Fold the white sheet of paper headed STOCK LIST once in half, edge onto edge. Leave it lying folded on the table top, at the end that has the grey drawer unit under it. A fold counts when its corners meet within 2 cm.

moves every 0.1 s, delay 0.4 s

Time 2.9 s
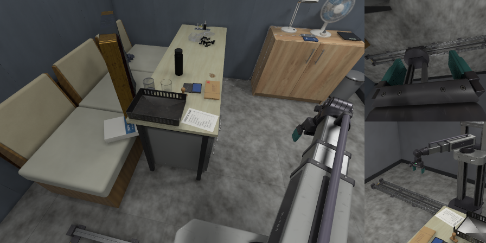C548 R638652357500600500598500479094e622604337

hold
R493500505
R482500513500501500500
R469500524
R459500531500502500500
R452500536500502500500
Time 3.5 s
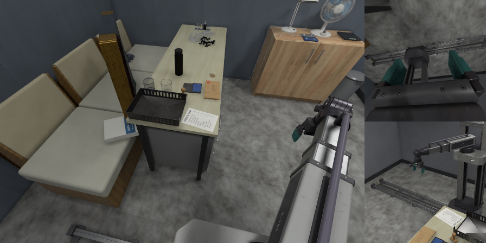C548 R637652357500600500598500479094e622604338

R450500537500503500500
R450500537
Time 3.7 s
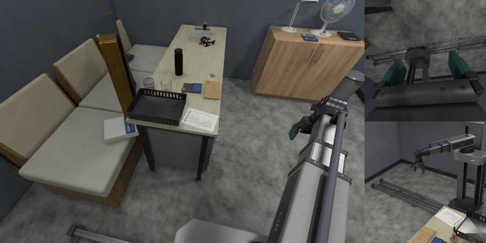C548 R632652361500600500598500478094e617604341

R451500537501502501500
R451500537501502501500
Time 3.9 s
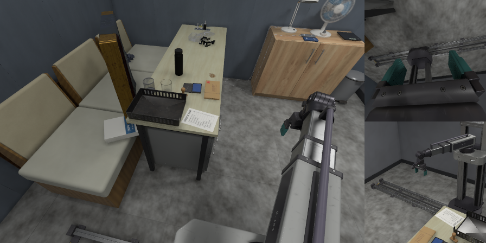C548 R623652368500600500597499476094e610604347

R450500537500502501500
R450500537500502500500
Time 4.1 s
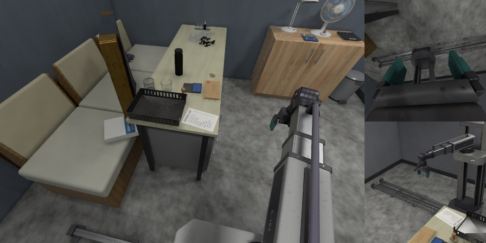C548 R615652374501600499597499475094e606604350

R451500537500502500500
R450500537501502501500
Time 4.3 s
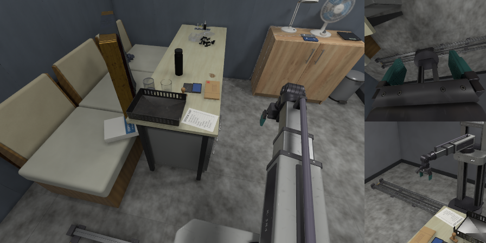C548 R606652381500600500597500474094e598604356

R451500537501502501500
R451500537501503501500
